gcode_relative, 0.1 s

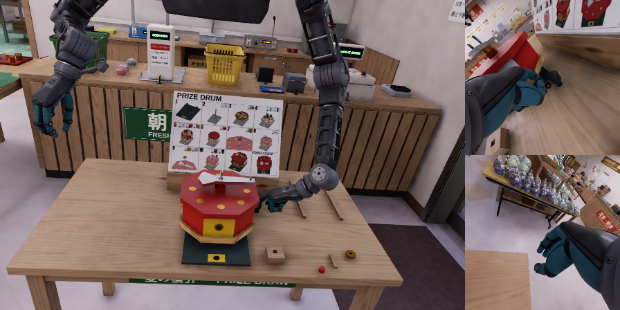R 387 -342 1142, 0 0 -100, 92 -38 0, 22, tips 15 29 124, 24 66 126, 7 65 125, -10 41 66. L 236 277 843, -1 -11 -99, 9 99 -11, 0, tips 33 -78 95, 29 -110 121, 5 -40 64, -10 -38 59. Base. Camera 1110 122 1516, -88 -1 -47, -7 99 10

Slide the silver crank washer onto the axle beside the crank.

T2 G91 G1 X-0.2 Y-2.1 Z-7.4
